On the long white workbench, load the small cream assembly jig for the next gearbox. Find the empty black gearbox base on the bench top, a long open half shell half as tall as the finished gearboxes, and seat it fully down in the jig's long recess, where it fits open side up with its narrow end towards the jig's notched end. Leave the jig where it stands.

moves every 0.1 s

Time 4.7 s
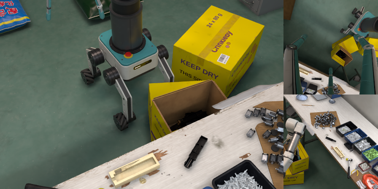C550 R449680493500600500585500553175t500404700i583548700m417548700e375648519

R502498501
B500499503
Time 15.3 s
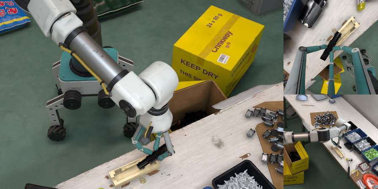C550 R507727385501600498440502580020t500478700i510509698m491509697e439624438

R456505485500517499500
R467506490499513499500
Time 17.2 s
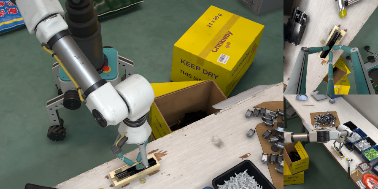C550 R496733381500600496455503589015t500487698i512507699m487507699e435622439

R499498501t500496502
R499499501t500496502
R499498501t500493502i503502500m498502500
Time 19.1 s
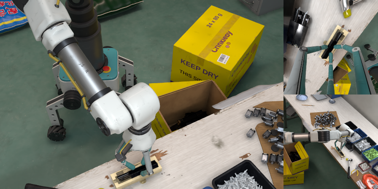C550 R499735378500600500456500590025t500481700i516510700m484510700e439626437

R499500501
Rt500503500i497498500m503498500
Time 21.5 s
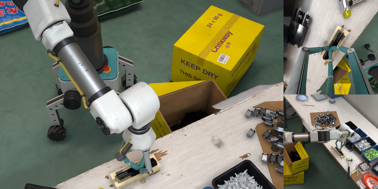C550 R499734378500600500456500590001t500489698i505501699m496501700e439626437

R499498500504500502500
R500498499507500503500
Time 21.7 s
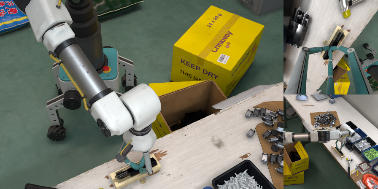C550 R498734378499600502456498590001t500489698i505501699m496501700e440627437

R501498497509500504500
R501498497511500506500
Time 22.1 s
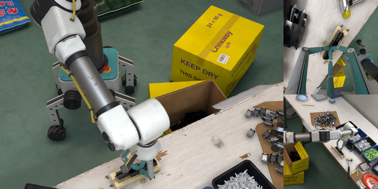C550 R499734377493599515457484589001t500489698i505501699m496501700e449635435

R501498497512499506500
R500499499509500505500
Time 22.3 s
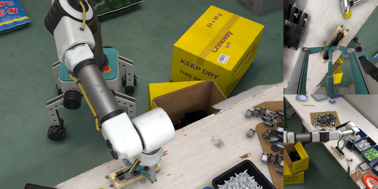C550 R499733376489597524457474586001t500489698i505501699m496501700e456642434

R498500503507501504500
hold
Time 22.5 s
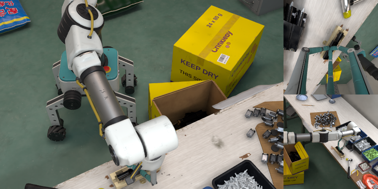C550 R499734376488595528458470586001t500489698i505501699m496501700e461649434

R496498505
hold
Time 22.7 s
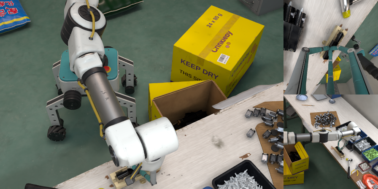C550 R499734377487595529458469585001t500489698i505501699m496501700e463651435

hold
hold
R497499504500500500500
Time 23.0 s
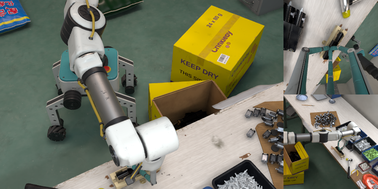C550 R499734377487595528458469585001t500489698i505501699m496501700e463650435

hold
R497499505
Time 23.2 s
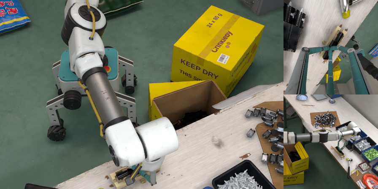C550 R499734376487595528458469585001t500489698i505501699m496501700e464651435

R497499506
hold
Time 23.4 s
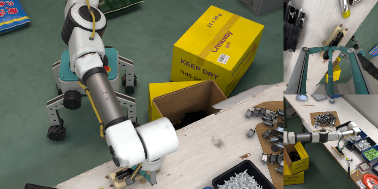C550 R499734377487595529458468585001t500489698i505501699m496501700e463651435

R497500505
R498501504
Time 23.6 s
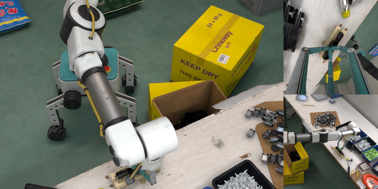C550 R499734377487595529458469585001t500489698i505501699m496501700e463650435

R498502504
hold
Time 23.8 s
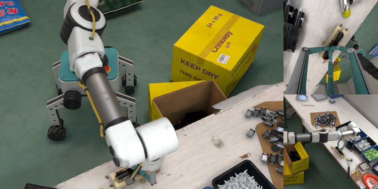C550 R499734377487595529458469585001t500489698i505501699m496501700e463651435

R497500504
hold
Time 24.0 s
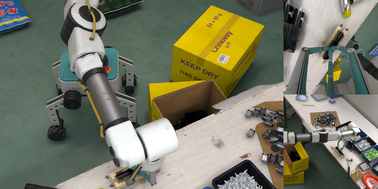C550 R499735377487595529458469585001t500489698i505501699m496501700e463651435

R497499504
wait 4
R496499506
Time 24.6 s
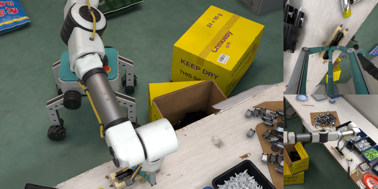C550 R499735377487595529458469585001t500489698i505501699m496501700e463651435

hold
hold
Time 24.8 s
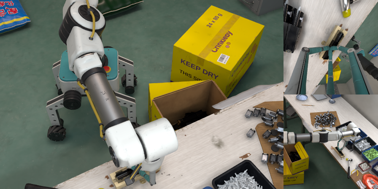C550 R498735377487595529458469585000t500489698i505501699m496501700e462650434

hold
hold
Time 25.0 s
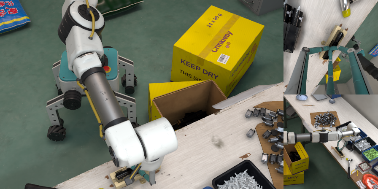C550 R498735378487595529458469585000t500489698i505501699m496501700e462650434

R497497504
Ri490496496m510496496
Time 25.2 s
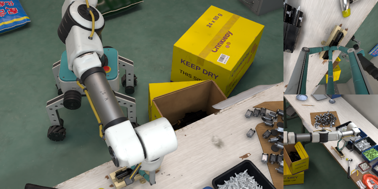C550 R498735378487595529458469585000t500489698i505501699m496501700e462650434

Rt500503499i494499497m506498497
Rt500500501i501503499m498503499
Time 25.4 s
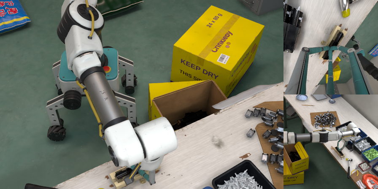C550 R498735378487595529458469585001t500489698i505501699m496501699e462649434

Rt500498501i506506500m493505500
Rt500498501i506505500m493505500
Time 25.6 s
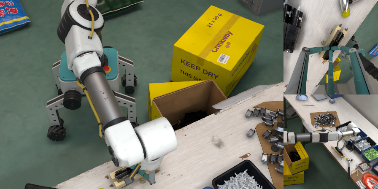C550 R498735378487595529458469585008t500488699i508505699m492505699e462649434

Rt500497501i505503501
hold
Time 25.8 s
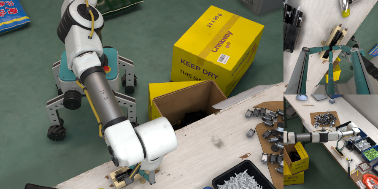C550 R498735378487595529458469585013t500488699i511507699m489507699e462649434

R498497503
R498495503498499499500
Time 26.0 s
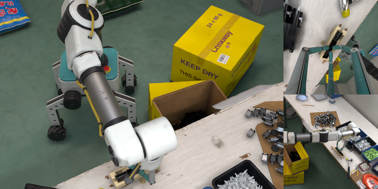C550 R498735378487595529458469585014t500486700i512507700m489507699e462649434

R498494503495499497500t500498500
R496492504491499495500t500499500
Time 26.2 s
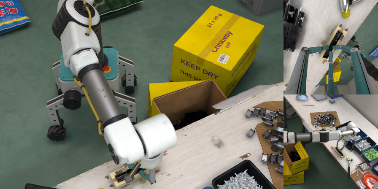C550 R498734377488596525457472586015t500485700i512507700m489507699e459646434

R495492506487499493500t500501500
R494494508485500492500
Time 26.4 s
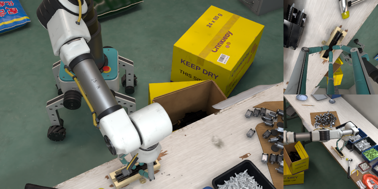C550 R498733377490598519456479587015t500485700i512507700m489507699e452637434

R494496509485500492500
R494498508487500493500
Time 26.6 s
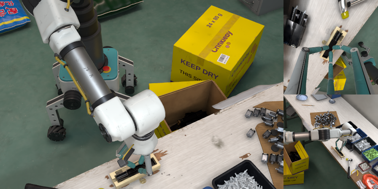C550 R497733378496600507455492589014t500486700i512507700m489507699e445628436

R496499506491500495500
R497500504494500496500
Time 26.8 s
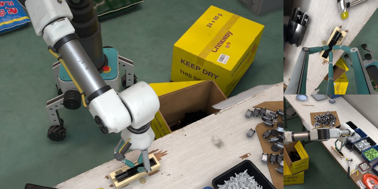C550 R497733379499600502455498589014t500486700i512507700m489507699e441623438

hold
hold
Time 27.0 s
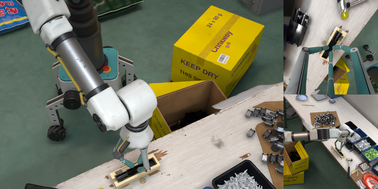C550 R497733379500600500455500589014t500486700i512507700m489507699e439622438

hold
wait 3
R500498500
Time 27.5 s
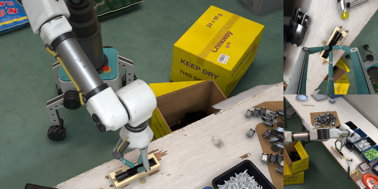C550 R497733379500600500455500589014t500486700i512507700m489507699e439622438

hold
R500498500
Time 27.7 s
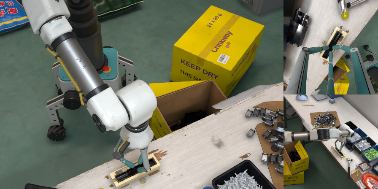C550 R497733378500600500455500589014t500486700i512507700m489507699e439622438

hold
hold
R499499501t500505500i496497500m503498501
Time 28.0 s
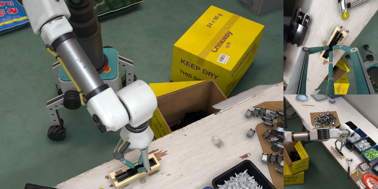C550 R497733378500600500455500589014t500486700i512507700m489507699e439622438

R499501502t500506500i495497500
R499503502500499500500t500506500i495497500m504497500
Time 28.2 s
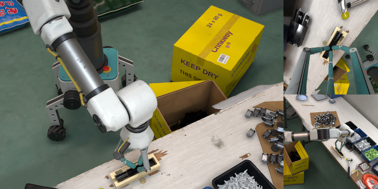C550 R497733378500600500455500589007t500491700i509505700m491506700e439622438

R499505502t500506500i495497500m505497500
R499504501t500505500i495497500m505497500
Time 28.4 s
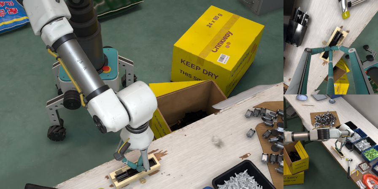C550 R497734379500600500454500589001t500494700i506503700m493504700e440622438

R499503501t500502499i499499499m501499499
R498502501t500507498i492495497m507496497
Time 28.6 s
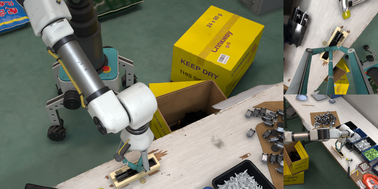C550 R497735378500600500454500589000t500495700i506503700m494504700e440623438

R498503501
R499503501t500507498
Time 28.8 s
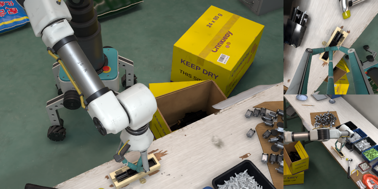C550 R497736378500600500454500589000t500496700i505503700m495504700e440623438

R499502501
R499501502t500508497i491494496m509494497
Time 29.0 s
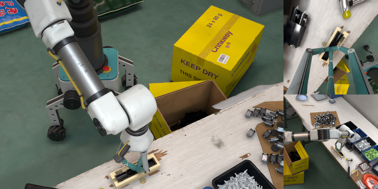C550 R497736378500600500454500589000t500496700i505503700m495503700e440623438

Rt500511496i487492494m513492495
hold
Ri487492494
hold
R499499501
R499495501
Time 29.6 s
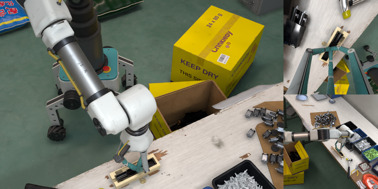C550 R497737378500600500454500589000t500496700i504503700m495503700e440623438

R499488502t500510496m512493495
R499477503t500495499i501500498m499500498
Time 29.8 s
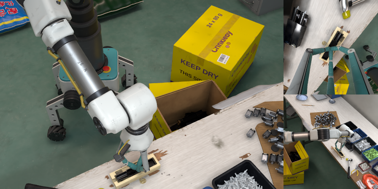C550 R497735379500600500454500589000t500496700i504503700m495503700e440623438

R499468506t500471501i525514501m475514501
R499462509t500451500i542523500m459524500
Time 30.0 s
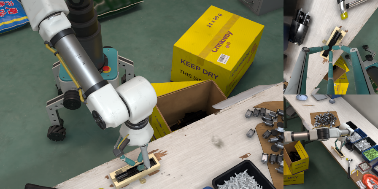C550 R497729379500600500454500589032t500476701i519511700m481511700e439620439

R499461513t500458499i538522500m462522500
R498462516
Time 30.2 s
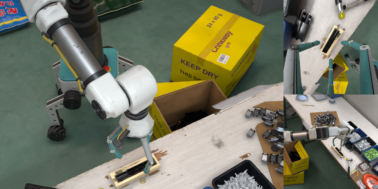C550 R497724381500600500454500589085t500450700i542524700m458524700e437616440

R498466518e490486507
R497473517t500499500e491491505
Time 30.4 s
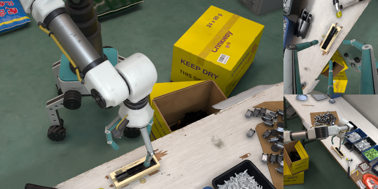C550 R497718384500600500454500589098t500444699i548528699m452528699e434612442

R498481514
R498490509
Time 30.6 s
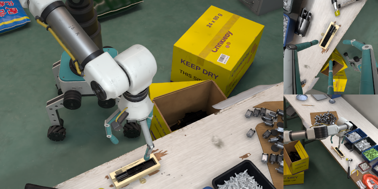C550 R496714387500600500454500589099t500444699i548528699m452528699e432610444

hold
hold
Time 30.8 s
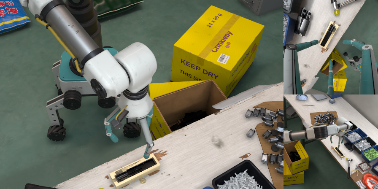C550 R496713387500600500454500589099t500444699i548528699m452528699e432609444

hold
hold
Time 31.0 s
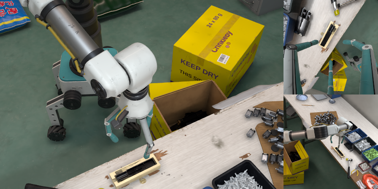C550 R496713387500600500454500589099t500444699i548528699m452528699e432609444

hold
hold
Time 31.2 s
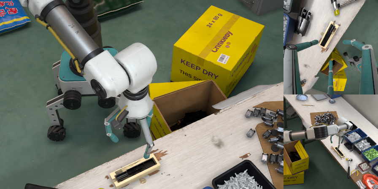C550 R496713387500600500454500589099t500444699i548528699m452528699e432609444

hold
hold
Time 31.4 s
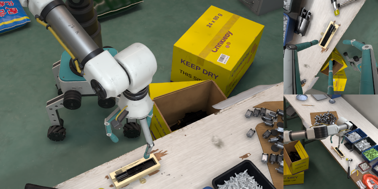C550 R496713387500600500454500589099t500444699i548528699m452528699e432609444

done
